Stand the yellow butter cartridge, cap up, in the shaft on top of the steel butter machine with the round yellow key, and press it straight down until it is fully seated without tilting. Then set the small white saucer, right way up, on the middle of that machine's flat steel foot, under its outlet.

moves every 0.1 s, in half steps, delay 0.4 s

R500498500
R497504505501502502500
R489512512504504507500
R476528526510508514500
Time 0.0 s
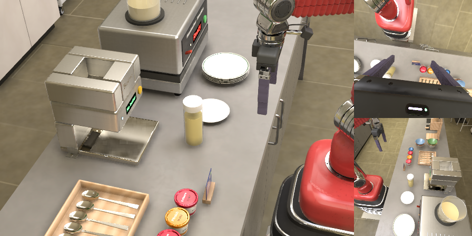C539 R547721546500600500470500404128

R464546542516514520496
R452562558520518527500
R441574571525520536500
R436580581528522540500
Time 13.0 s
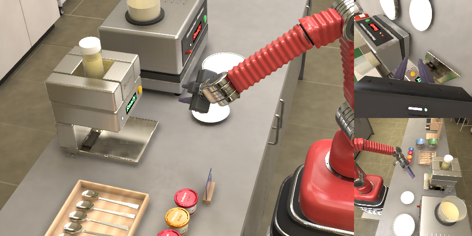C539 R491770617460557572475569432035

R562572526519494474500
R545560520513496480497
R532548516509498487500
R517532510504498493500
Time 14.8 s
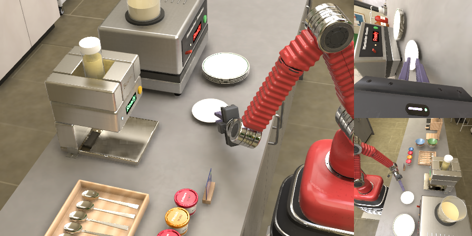C539 R518805628474546585513589456018

R499508498
R499508498
R500508500
R500508500
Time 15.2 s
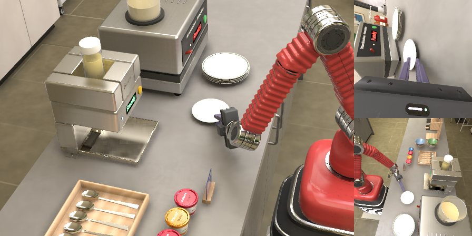C539 R517807627474546585513589456018

R500510500
R500498500
hold
hold
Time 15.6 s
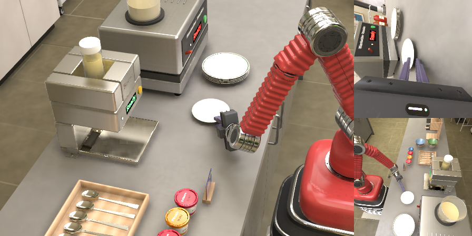C539 R517810627474546585513589456018

hold
hold
hold
R499496504
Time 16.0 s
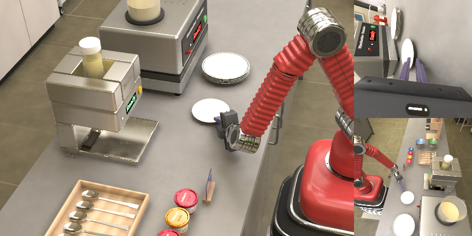C539 R517810627474545585513589457018

R497496511
R494496516
R495498518
R495498518
R496498514
R498498507
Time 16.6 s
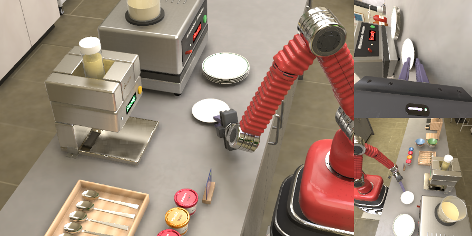C539 R517810629474546585513589456018

R499496502500500500482
hold
hold
hold
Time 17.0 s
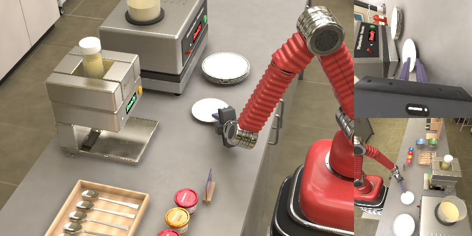C539 R516810632474546585513589456018

hold
hold
R502500499
hold
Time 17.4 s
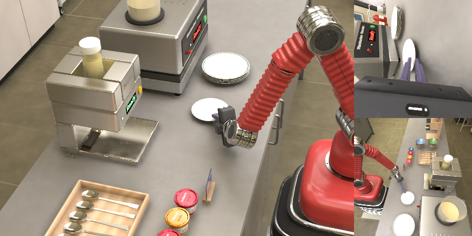C539 R515810632474546585513589456008

hold
hold
R500492500
R500482500
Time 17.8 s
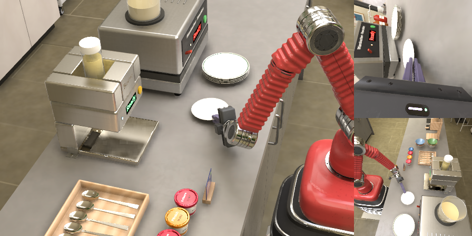C539 R516810632474545585513589457004

R498470499500498500500
R491460496500496500500
R478456488502488501500
R461458480502478501500
R443468469502468501500
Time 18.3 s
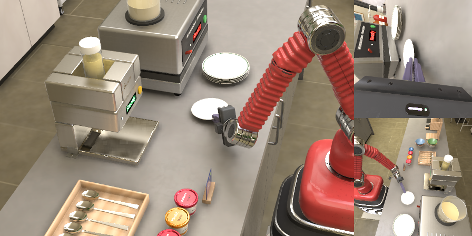C539 R516808632474546585513589456004

R426478459503458503500
R415484450503452503500
R411490445501448504500
R411494443501448502500
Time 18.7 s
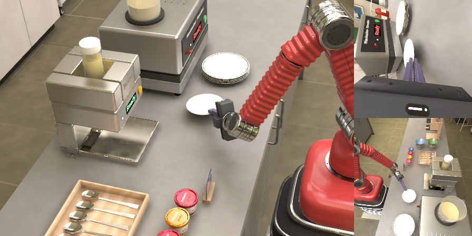C539 R511800630467546583517589458004

R413498444501450502500
R414500454501458502500
R415504464500464500500
R414508475500472500500
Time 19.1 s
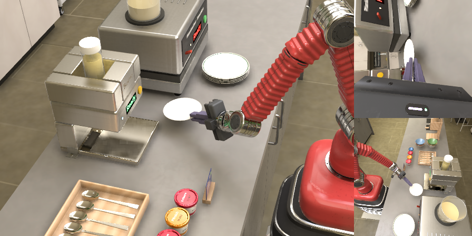C539 R493797620440544567528590467004

R413510486501478502500
R413512494501484502500
R418514497500486500500
R429512498500488500500
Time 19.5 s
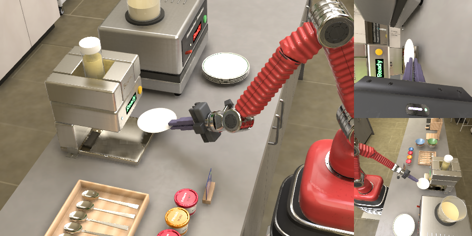C539 R474798610422543545537590478004

R441508498501490502500
R458504498501492502500
R475502499
R490498501
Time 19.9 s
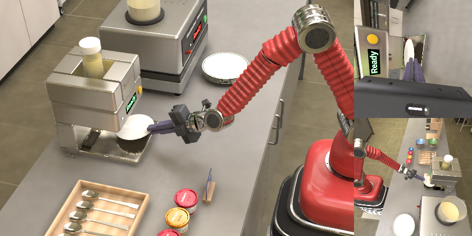C539 R456801608417544535540590483004

hold
R500498500
hold
hold
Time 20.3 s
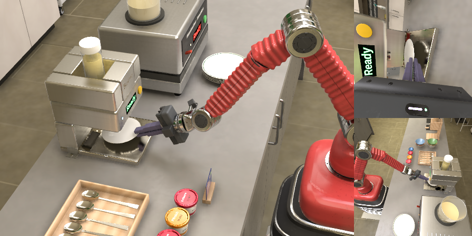C539 R446802608415544530541590486004

R498498499
R494502500
R491504498
R491504498
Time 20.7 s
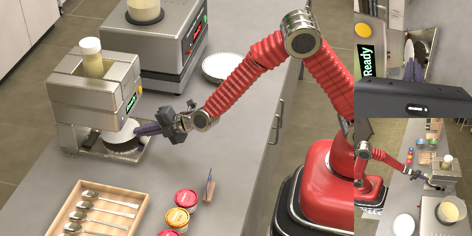C539 R445802608415544530541590486004

R493502498
R496504499
R498508501
R500510500
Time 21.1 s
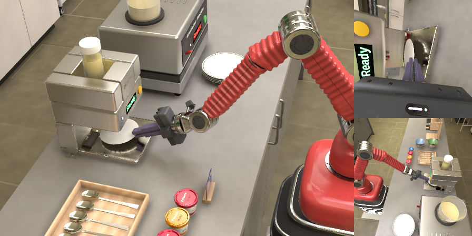C539 R444804608415544530541590486004

R502512499
R500494500500500500500
hold
hold
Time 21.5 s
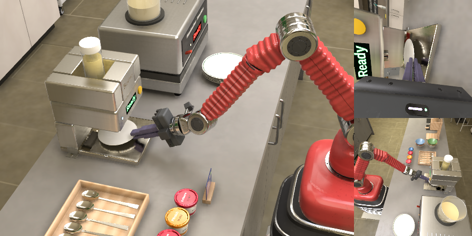C539 R443805608415543530540590486004

hold
hold
R502498499
R502498499499500498514
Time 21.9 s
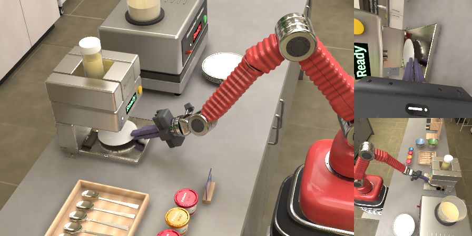C539 R443805608415543530540590486004

R502498499499500498510
hold
hold
R502496499
R506494498
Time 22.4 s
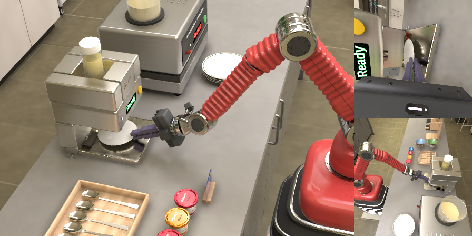C539 R443805608415543530540590486004

R513488496
R525482493
R536474488
R549466484
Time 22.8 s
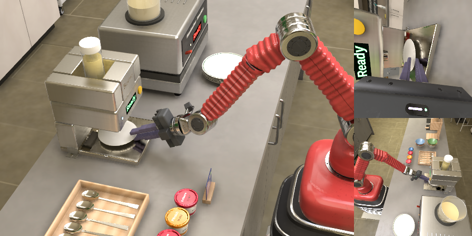C539 R443805608415543530541590486014

R560458478500500500516
R570450476
R572446477500500500531
R565446479
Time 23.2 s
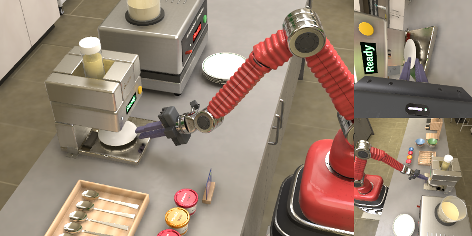C539 R449801606415543530541590486014

R553454483499500498533
R540464486
R524476491
R511488495
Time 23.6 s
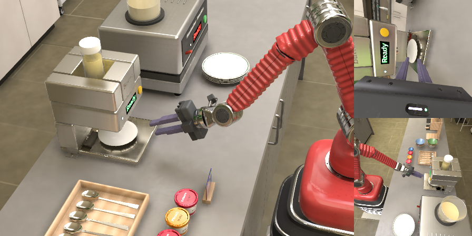C539 R464791601415543530540590486032

hold
hold
hold
hold
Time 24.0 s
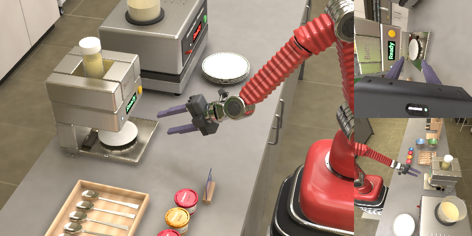C539 R471784598415543530541590485060

hold
hold
hold
hold
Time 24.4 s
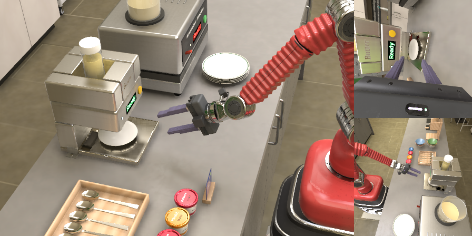C539 R471784598415544530541590485060

hold
hold
hold
hold
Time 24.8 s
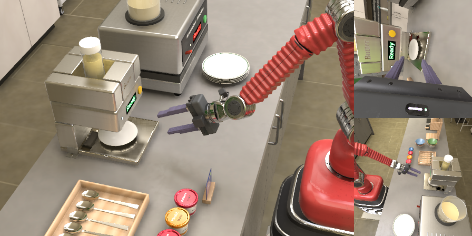C539 R471784598415544530541590485060

done
